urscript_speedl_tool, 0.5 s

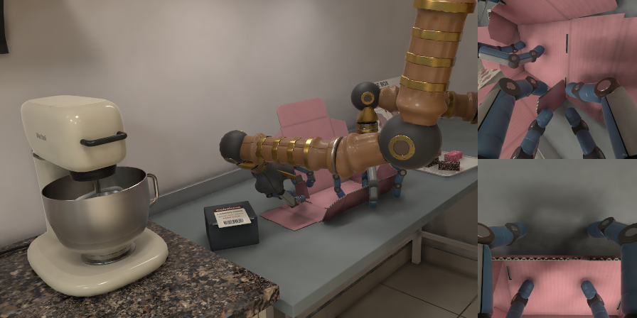R 343 469 1174, 2 100 -3, -99 2 15, 132, tips 0 -75 179, 75 0 179, -1 76 179, -74 0 179. L 135 435 1168, 58 62 52, 8 59 -80, 40, tips 0 32 179, 34 -1 180, -3 -27 177, -32 0 179. Base. Camera 1351, -2 27 96, 100 8 0

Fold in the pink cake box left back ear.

speedl(in_tool([0.000, 0.000, 0.000, 0.00, 0.00, 0.00]), a=5) # right
rq_move(78) # right
set_thumb([0.000, 0.000, 0.000]) # right
set_index([0.000, 0.000, 0.000]) # right
set_middle([0.002, -0.003, 0.000]) # right
set_ring([0.000, 0.000, 0.000]) # right
speedl(in_tool([0.018, -0.032, 0.070, 0.20, -0.36, 0.12]), a=5) # left
rq_move(193) # left
set_thumb([0.000, 0.000, 0.000]) # left
set_index([-0.001, 0.001, -0.001]) # left
set_middle([0.004, -0.007, 0.004]) # left
set_ring([0.000, 0.000, 0.000]) # left
set_base([0.000, 0.000, 0.000])
